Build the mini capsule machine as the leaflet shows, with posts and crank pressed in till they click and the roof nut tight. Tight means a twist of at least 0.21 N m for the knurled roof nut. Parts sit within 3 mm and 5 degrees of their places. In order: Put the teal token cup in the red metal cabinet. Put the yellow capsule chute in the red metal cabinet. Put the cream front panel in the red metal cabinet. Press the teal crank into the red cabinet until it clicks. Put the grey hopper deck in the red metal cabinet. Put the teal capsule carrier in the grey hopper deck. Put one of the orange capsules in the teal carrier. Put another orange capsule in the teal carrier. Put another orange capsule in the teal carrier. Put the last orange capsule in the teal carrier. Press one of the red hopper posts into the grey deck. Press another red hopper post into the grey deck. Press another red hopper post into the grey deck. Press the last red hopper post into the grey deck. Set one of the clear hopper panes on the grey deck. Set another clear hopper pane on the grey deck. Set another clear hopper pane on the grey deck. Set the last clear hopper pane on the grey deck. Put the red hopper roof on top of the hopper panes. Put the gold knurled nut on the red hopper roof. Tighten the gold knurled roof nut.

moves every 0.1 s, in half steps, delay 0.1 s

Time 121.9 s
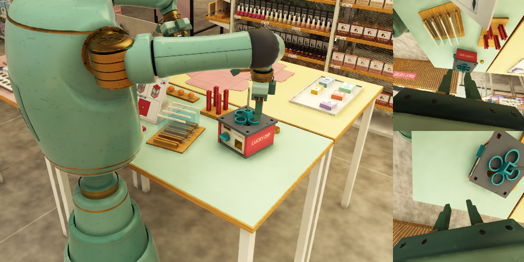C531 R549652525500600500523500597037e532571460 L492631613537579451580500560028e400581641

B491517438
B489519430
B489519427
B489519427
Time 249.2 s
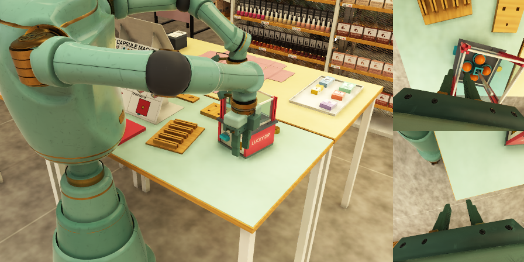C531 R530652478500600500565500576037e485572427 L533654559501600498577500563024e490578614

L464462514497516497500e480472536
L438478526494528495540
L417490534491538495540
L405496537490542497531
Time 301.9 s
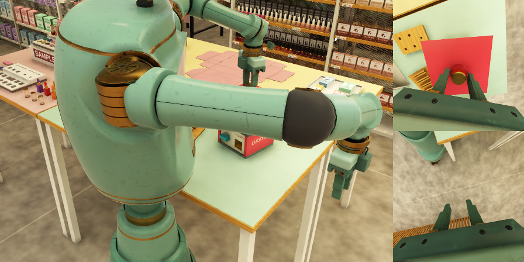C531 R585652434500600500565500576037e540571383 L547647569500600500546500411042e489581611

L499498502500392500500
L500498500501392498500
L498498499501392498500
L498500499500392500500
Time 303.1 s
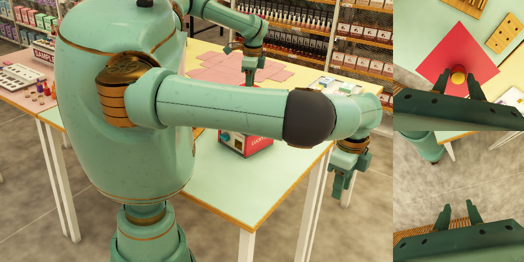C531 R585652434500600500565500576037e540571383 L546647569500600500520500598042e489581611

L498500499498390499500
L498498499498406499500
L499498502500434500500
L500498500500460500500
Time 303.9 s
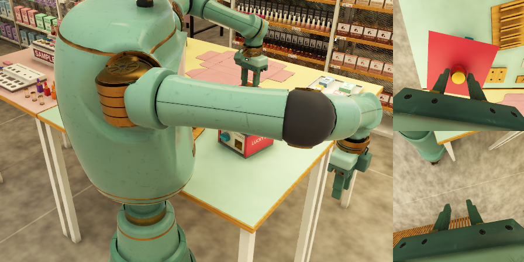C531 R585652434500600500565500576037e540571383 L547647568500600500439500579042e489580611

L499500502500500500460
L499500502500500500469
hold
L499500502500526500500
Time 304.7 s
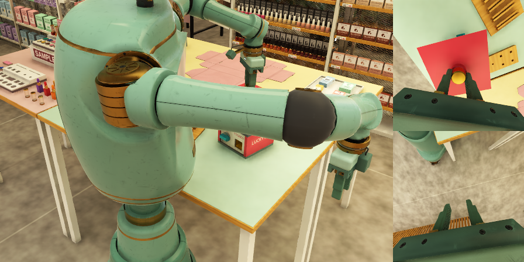C531 R585652434500600500565500576037e540571383 L547647568500600500489500599031e489581611

L499500502500616500500
L499500502500614500500
L497500503500614500500
L499500504500614500500
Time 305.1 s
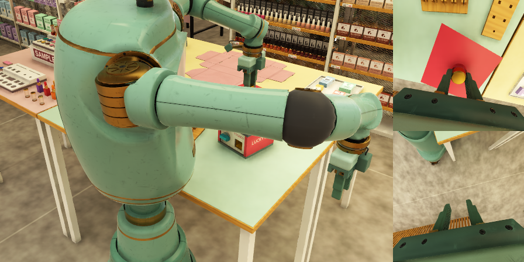C531 R585652434500600500565500576037e540571383 L547647568500600500568500574031e489581611

L499500504500614500500
L499498504500616500500
L499498504502614501500
L499498504502614501500
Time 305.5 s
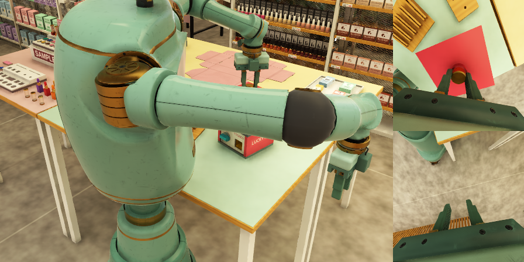C531 R585652434500600500565500576037e540571383 L547647568500600500600500498031e489581611

L502498504500614500500
L500498503501616498500
L498498499500618500500
L497498500500616500500
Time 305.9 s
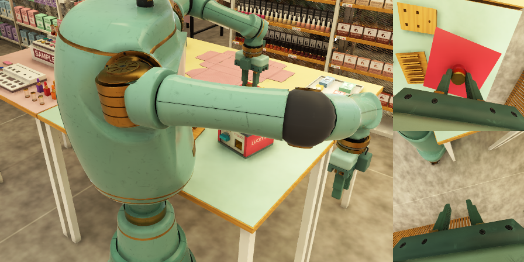C531 R585652434500600500565500576037e540571383 L547647569500600501565500424031e489581611

L497498500500616500500
L497498500500616500500
L499500502500614500500
L499500502502614501500
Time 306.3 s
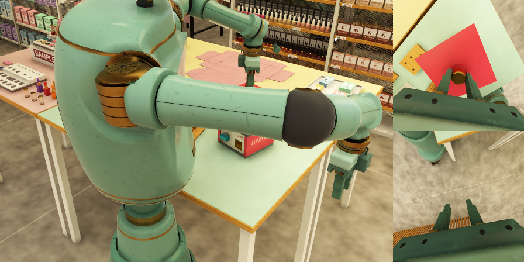C531 R585652434500600500565500576037e540571383 L547647568500600500485500401032e489581611

L499500502500614500500
L500500503500590500500
L500500503500544500500
hold
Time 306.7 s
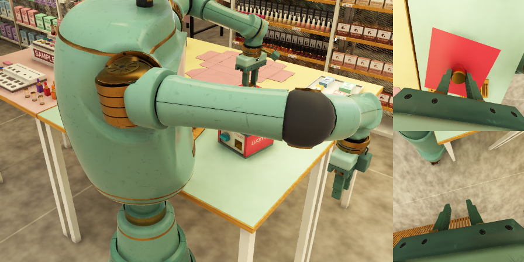C531 R585652434500600500565500576037e540571383 L547647568500600500424500435032e489581611

hold
L502498501501500498519
hold
L500500500500500500500
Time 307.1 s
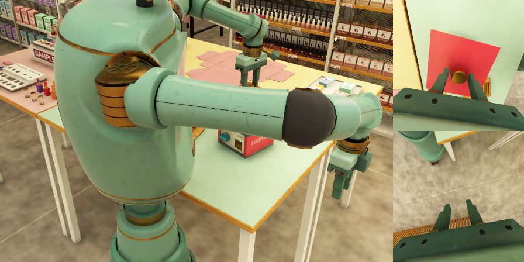C531 R585652434500600500565500576037e540571383 L547647568500600500423501436050e489581611

hold
L498498499
L497486500
L497472500
L490454497500490500500
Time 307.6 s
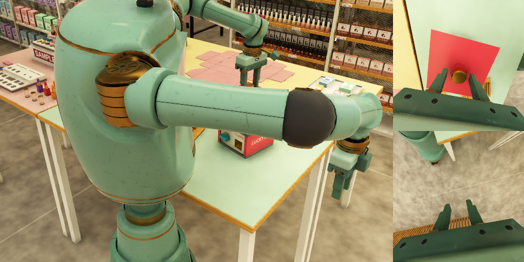C531 R585652434500600500565500576037e540571383 L547646568500600500423500436050e489580611

L480440493500478500520
L464434487500464500500
L452434482500452500500e467440501
L449440483500450500500e464446498
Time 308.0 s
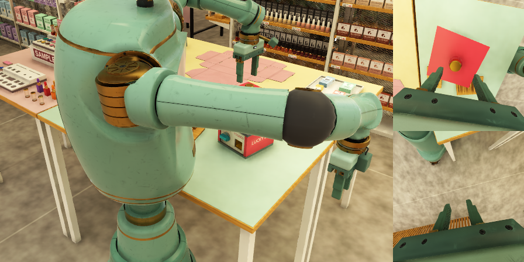C531 R585652434500600500565500576037e540571383 L543634567501600500434501425070e486572611

L456450486499454502500e466452497
L469466490499466502500e478462495
L481480491500480503500
L490490497
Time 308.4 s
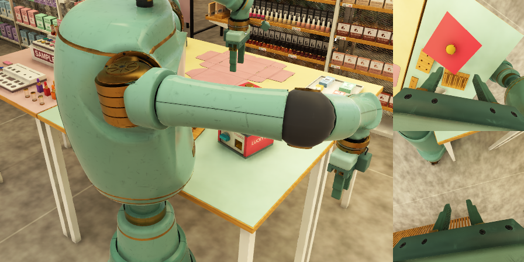C531 R585652434500600500565500576037e540572383 L534624564501600501462501408070e479561611

L497496500499498502500
hold
hold
hold
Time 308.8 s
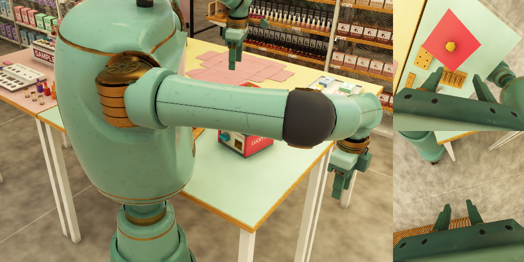C531 R585652434500600500565500576037e540572383 L533622563500600500465500406070e478560611

hold
hold
hold
hold
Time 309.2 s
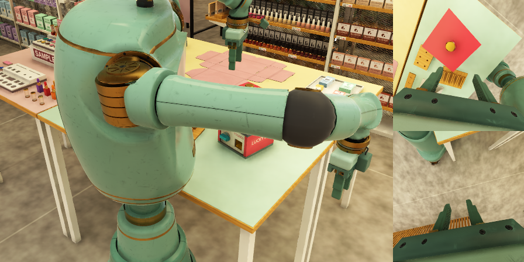C531 R585652434500600500565500576037e540572383 L533622563500600500465500406070e478560611

hold
hold
hold
hold
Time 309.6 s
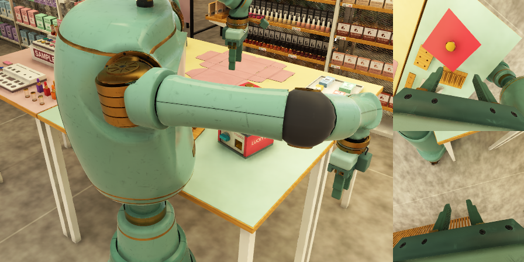C531 R585652434500600500565500576037e540572383 L533622563500600500465500406070e478560611

done
